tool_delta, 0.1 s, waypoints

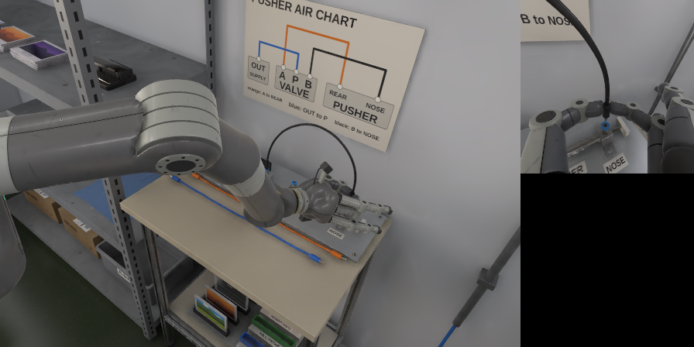R 280 642 726, 87 25 43, 45 0 -90, 6, tips 0 -17 156, 30 95 177, 0 12 159, -30 98 175. Camera 752, 3 63 78, 100 -5 0

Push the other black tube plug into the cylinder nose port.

R498500501500500500494t500513493i500500500m500478486r500500500
